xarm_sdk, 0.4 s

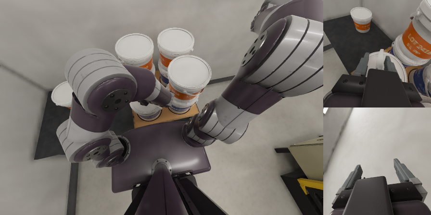R 425 -501 850, 61 -51 61, 42 -45 -79, 94. L 328 65 389, 57 59 -57, 72 -69 1, 46. Base. Camera -1 -13 901, 39 -8 -92, -19 -98 0
right.set_servo_cartesian([425.4, -501.5, 850.3, -52.6, -3.2, -132.8])
right.set_gripper_position(850)
left.set_servo_cartesian([328.3, 65.3, 389.4, 179.3, -55.3, 47.0])
left.set_gripper_position(417)
base.move(0.0, 0.0, 0.0)

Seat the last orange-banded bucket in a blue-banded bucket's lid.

right.set_servo_cartesian([425.2, -501.4, 850.4, -52.6, -3.3, -132.8])
left.set_servo_cartesian([318.7, 74.9, 425.0, 179.9, -55.3, 46.9])
